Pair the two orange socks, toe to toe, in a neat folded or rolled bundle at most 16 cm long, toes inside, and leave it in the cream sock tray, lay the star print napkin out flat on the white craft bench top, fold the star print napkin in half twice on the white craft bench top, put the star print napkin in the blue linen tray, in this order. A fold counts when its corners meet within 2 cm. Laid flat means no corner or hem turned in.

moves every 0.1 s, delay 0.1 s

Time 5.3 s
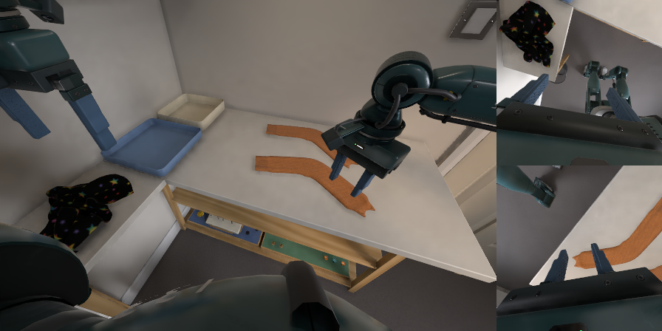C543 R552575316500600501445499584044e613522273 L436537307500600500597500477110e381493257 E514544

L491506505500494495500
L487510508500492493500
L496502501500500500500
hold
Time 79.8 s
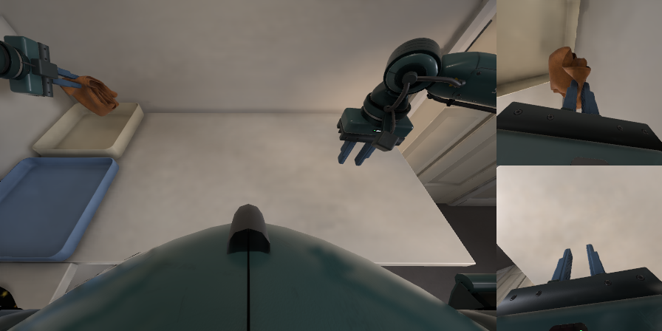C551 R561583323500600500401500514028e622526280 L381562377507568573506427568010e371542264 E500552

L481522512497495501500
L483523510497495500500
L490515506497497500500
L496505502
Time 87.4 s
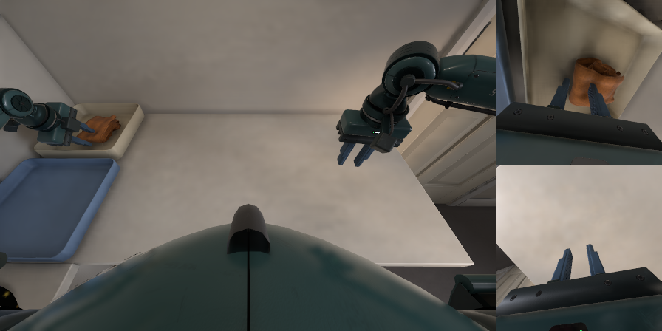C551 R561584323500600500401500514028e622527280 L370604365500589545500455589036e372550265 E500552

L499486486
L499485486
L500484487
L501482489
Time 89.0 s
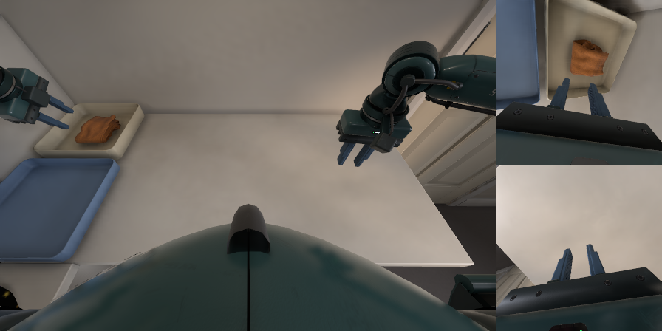C551 R561584323500600500401500514028e622527280 L376578357503591542505458591036e369542260 E500552

R493500502500503500506 L515500492498505501508
R486499504500507500500 L531501485496509501500
R483498505500508500500 L537500482496511501500
R482498504500508500500 L538500481495512501500
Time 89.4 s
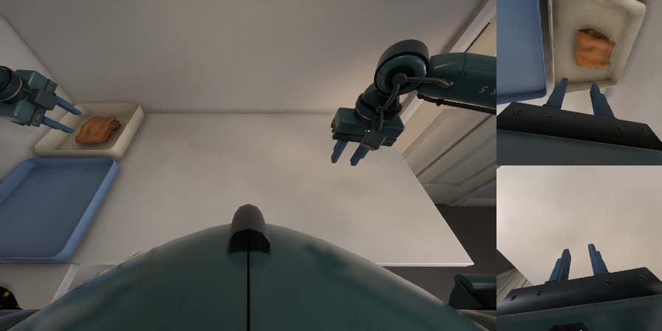C551 R557584324500600500402500521034e620526282 L384578353505592538513461591044e369541259 E500552

R482499504500508500500 L538500481495512501500
R482499505500509500500 L538500481495512501500
R481499505500509500500 L536500480495512501500
R480499504500509500500 L535500480495513501500
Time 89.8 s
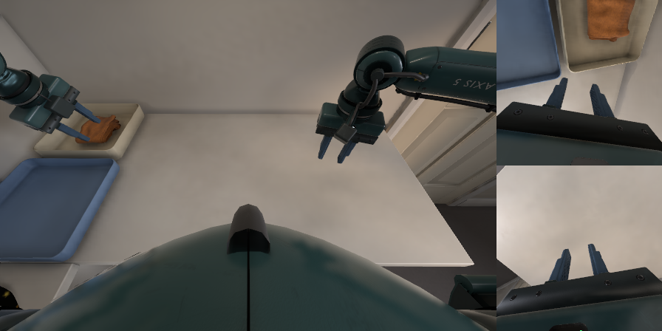C551 R549583326500600500406500533034e615525289 L400578344509595531530468590044e369541258 E500552

R480498505500509501500 L533500481495513501500e502499507
R480498505500509501500 L533500481495514502500
R479498505500510500500 L531500481496515503500
R479499504500510500500 L528501481496515503500
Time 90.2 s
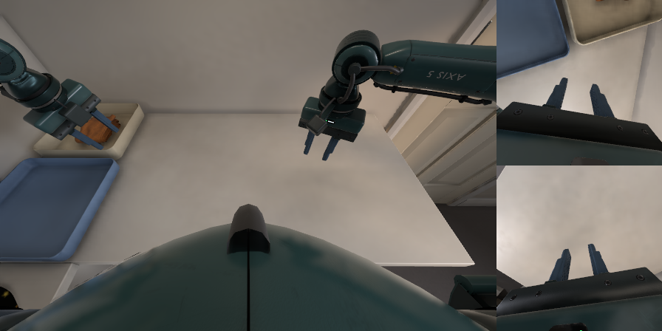C551 R540582328500600500411500545034e609525295 L414578336512597522548475584044e369541261 E500552

R479499504501510500500 L527501482497515503500
R480499504501509500500e483494511 L527501482497516503500
R479498505500509500500 L526502482497516504500
R479498506500510501500 L525502483497515504500e506502514
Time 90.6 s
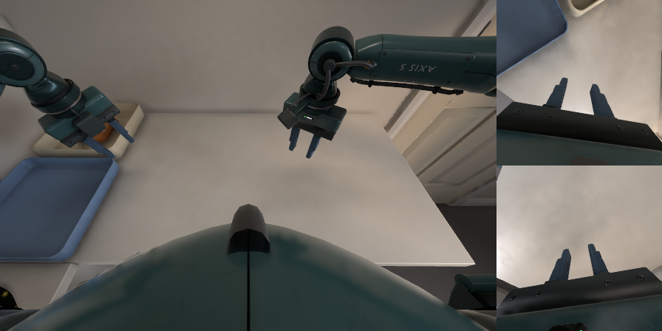C551 R532581329500600501418500558034e601522301 L426578328511598515567481571044e371542265 E500552

R479498505500510501500 L524501484497515504500
R480499505500509500500 L522500484497515503500
R481499505500509500500 L520501484497516503500
R481499505500509500500 L519502485497515504500
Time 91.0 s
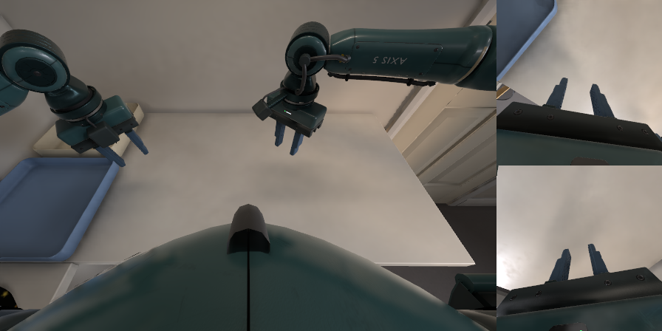C551 R523581332500600500427500569034e594522305 L436578321508599509583488555044e374544271 E500552

R481499505500509500500 L518502486497515504500
R481499505500509500500 L517502487497514503500
R481499505501508500500 L515502487497514503500
R482499505501508501500 L514502488497514503500
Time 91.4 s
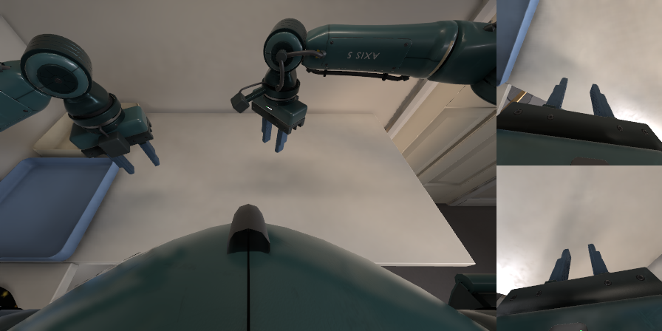C551 R516580333500600500436500577034e586521309 L442579316504600504592494538044e377545277 E500552

R483499505500508501500 L512501488498513503500e507497511
R484499504500508500500 L509501489498512503500e505492509
R490499502 L505501494
R496500500
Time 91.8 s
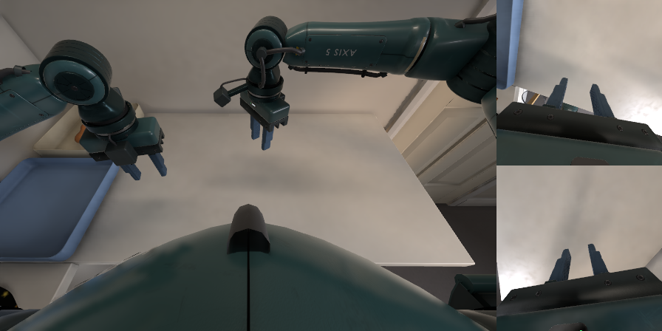C551 R508580335500600500446500584034e579521311 L447580311500600500598500520044e380545282 E500552

L500500500500501500500
R500500500
L500500500500500500500
hold
hold
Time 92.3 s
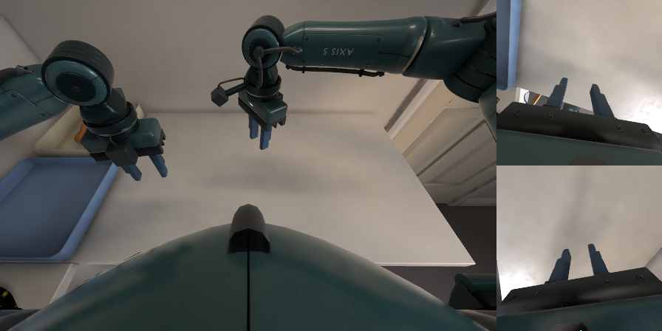C551 R507580336500600501447499585034e578521311 L448580310499600500598501517044e381544283 E500552

hold
R501500501
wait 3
B496499500
B483498500
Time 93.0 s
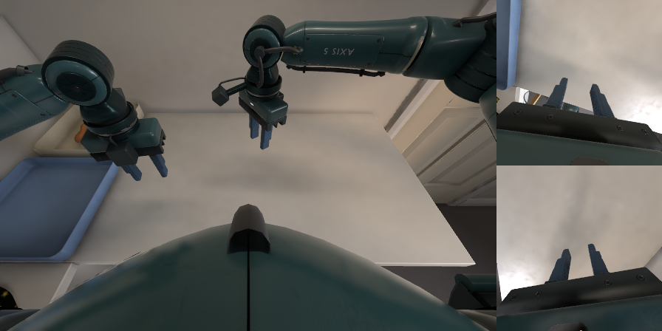C551 R507580336500600501447499585034e578521311 L448580310500600500598500517044e381544283 E500552

B467496500
B455495500
R500499498 B451495500
B456496500
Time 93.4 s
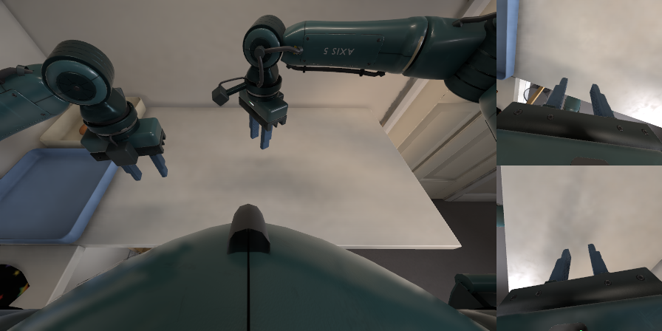C551 R507580336500600501447500585034e578521311 L448580310500600500598500517044e381544283 E500552

B470497500
B487498501
B499499505
B502500513
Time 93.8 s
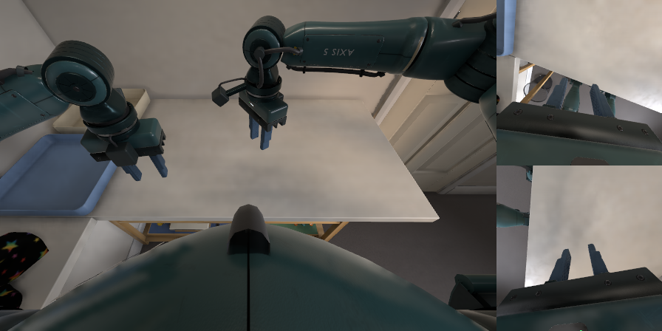C551 R507580336500600501447499585034e578521312 L448580310499600500598500517044e381544283 E500552

B501501523
B500500533
B500500542
B500500549
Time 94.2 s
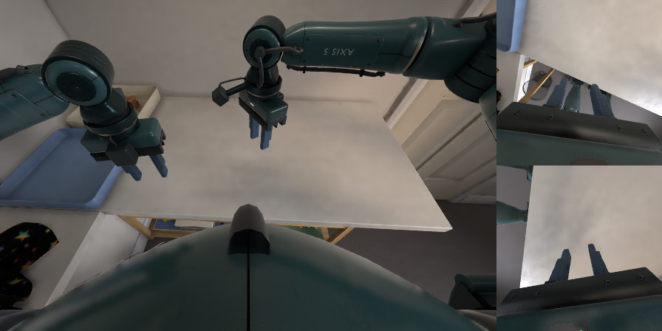C551 R507580336500600501447499585034e578521311 L448580310500600500598500517044e381544283 E500552

B500500556
B499500563
B499500570
B500500575
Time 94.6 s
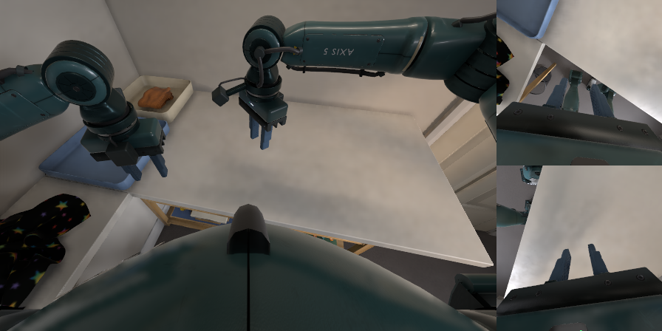C551 R507580336500600501447499585034e578521311 L448580310500600500598501517044e381544282 E500552

B500500579
L500500500 B500500581
B500500582
B500500582
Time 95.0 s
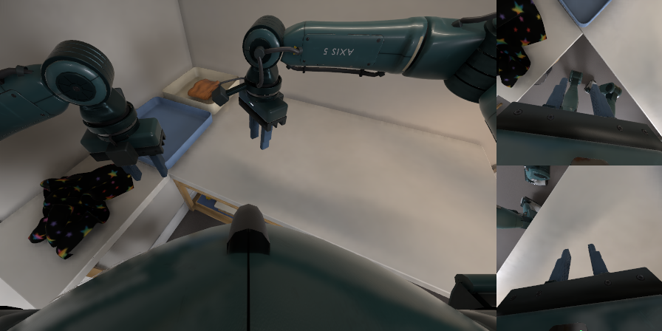C551 R507580336500600501447500585034e578521311 L448580310500600500598500517044e381544282 E500552

B500500582
B500500581
B500500576
B500500571
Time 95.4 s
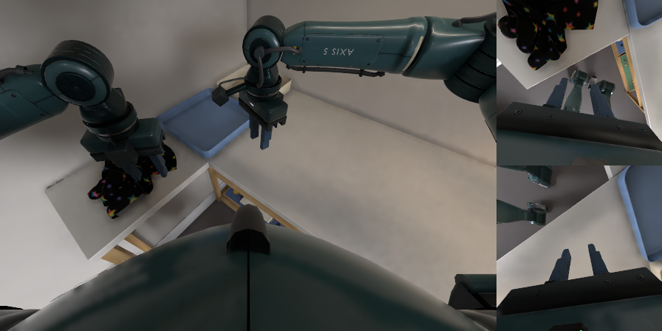C551 R507580336500600501447500585034e578521311 L448580310500600500598500517044e381544282 E500552

B500500567
B500500561
B500500555
B500500546
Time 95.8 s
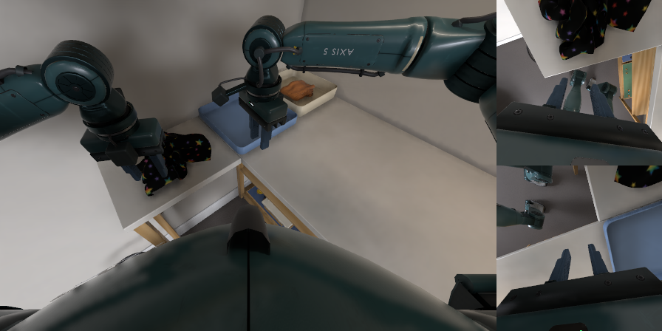C551 R507580336500600501447500585034e578521311 L448580310500600500598500517044e381544282 E500552

B500500537
B500500528
B500500519
B500500509
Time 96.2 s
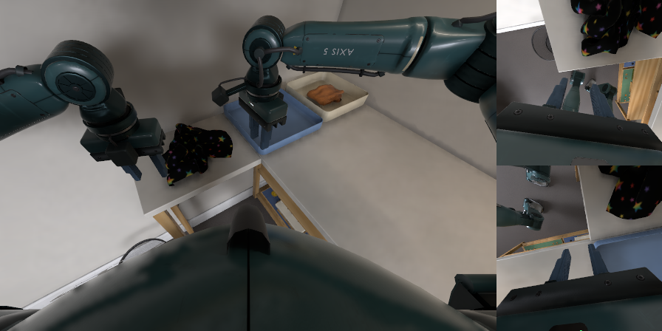C551 R507580336500600501447499585034e578521311 L448580310500600500598500517044e381544283 E500552

hold
hold
R490502507500498500503 L499502501500498500486
R480505514500496500500 L497504503500495500500
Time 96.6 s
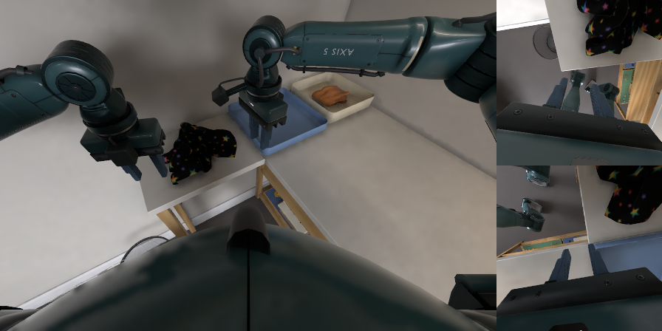C551 R507580336500600501447499585034e578521311 L448580310500600500598500517044e381544283 E500552

R475508517500495500495 L496505504500494500500
R476509518500495500500 L496505504500493500500
R478511517500495500500 L497505503500493500500
R479514515500495500500 L496505504500493500500
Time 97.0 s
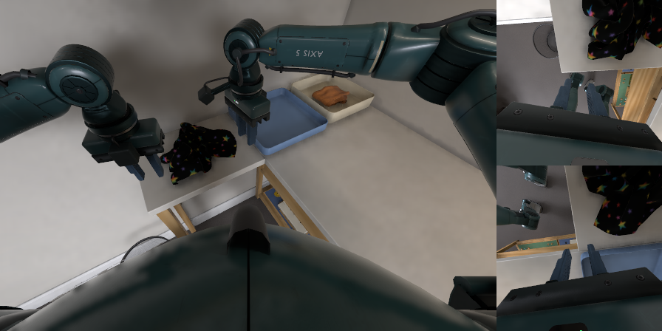C551 R498583342500600500441500581032e567523314 L446582312499600500597501525030e380545282 E500552

R480517514501495501500 L496505504500494500500
R482517514501495501500 L497505504500494500500
R483520513500496500500 L497506504500493500500
R484522513500497500500 L497506505500493500500
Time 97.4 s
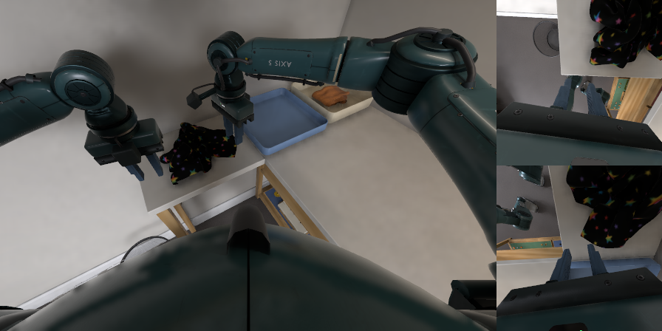C551 R490589349499600500436500576032e556528315 L445584313500600500594501535030e380546281 E500552

R488525510501498500500 L497505505500493500500
R492526506501498500500 L498504504500493500500
R495526502 L497504503500494500500
R498525501 L497504504501495500500
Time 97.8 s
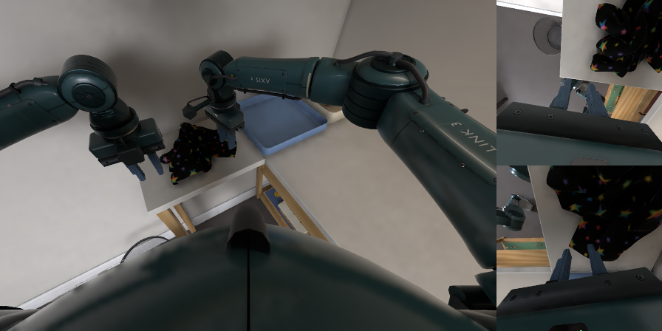C551 R484600353500600500433500574032e547534314 L444586315500600500590501544030e379546280 E500552

R500515500 L498503503501497500500
R500505500
hold
hold
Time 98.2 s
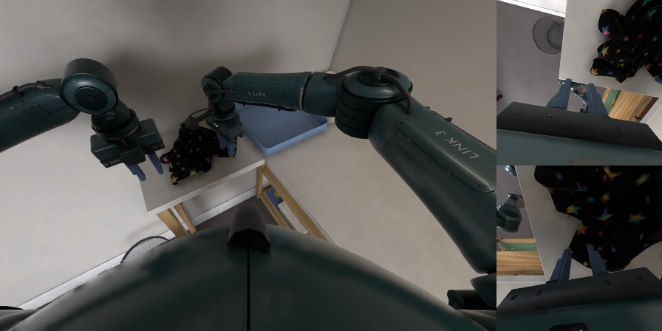C551 R484607353500600500432500574032e546538314 L443587316500600500587500549030e379547279 E500552

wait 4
R499500500
hold
hold
hold
R502501499
R504502499
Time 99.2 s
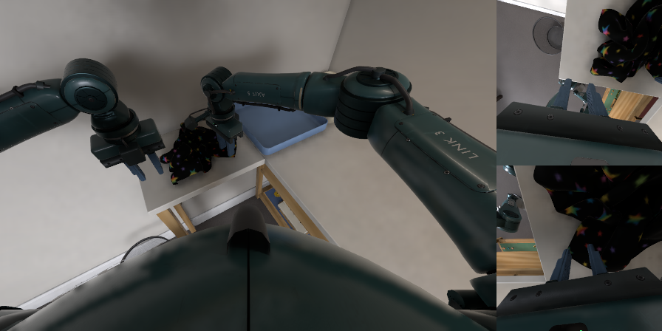C551 R484607353500600501432499574032e546538314 L443587316500600500587500549030e379547279 E500552

R504504499
R502505499
R501505500
R500504500
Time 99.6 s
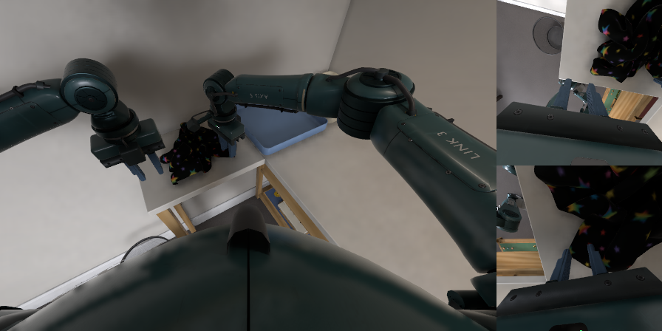C551 R485608353500600501432499574032e547539314 L443587316500600500587500549030e379547279 E500552

R500503500
hold
hold
R499502500500500500490
R499502501
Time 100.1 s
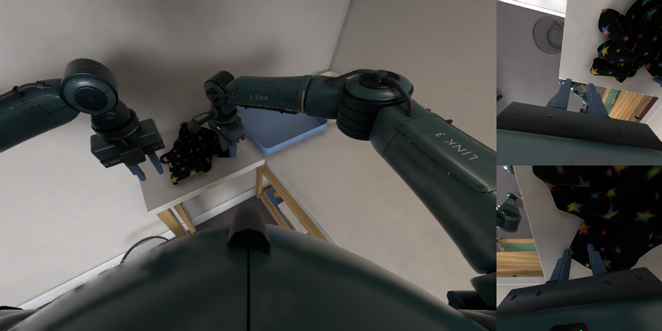C551 R485609353500600501432499574031e547539314 L443587316500600500587500549030e379547279 E500552

R499502501
R500502501500500500497
hold
R500502500
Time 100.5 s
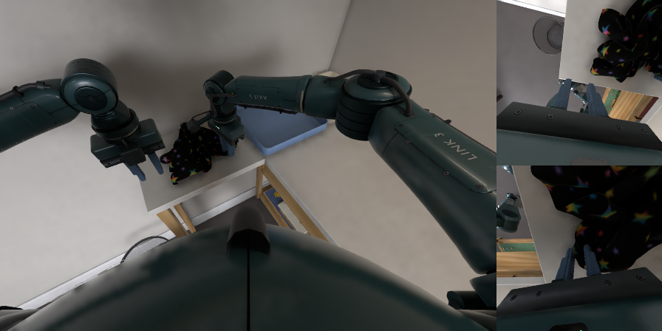C551 R484609353500600501432499574019e547539314 L443587316500600500587500549030e379547279 E500552

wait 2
R499502501500500500490
hold
R499503501
hold
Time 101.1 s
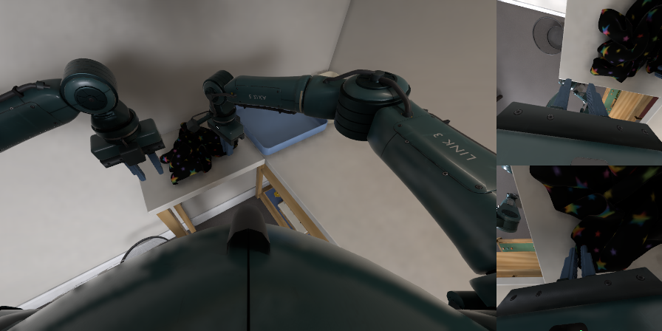C551 R484609353500600501432499574009e546539314 L443587316500600500587500549030e379547279 E500552

hold
R499503501500500500495
R499503502
hold
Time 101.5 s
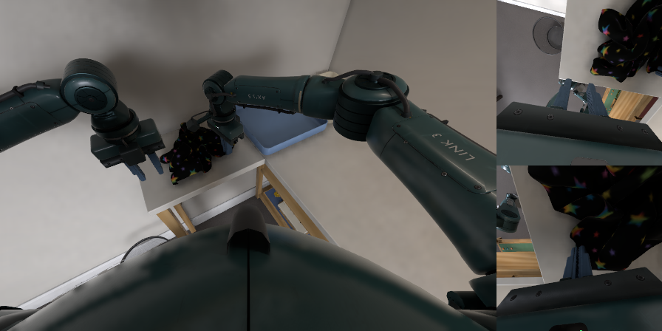C551 R484609354500600501432499574002e546539314 L443587316500600500587500549030e379547280 E500552

hold
hold
R501492500 L502503504
R502481500500501500500 L505506508
R501476501500503500500 L506508508
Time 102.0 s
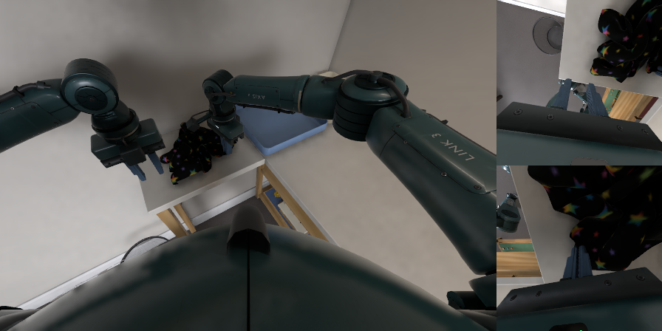C551 R484608354500600500432500574002e546539314 L443588317500600500587500549030e379547280 E500552

R501478501500505500500 L506508507
R502480502500508500500 L505509507
R504482503500510500500 L506510507
R506484504500510500500 L505512507
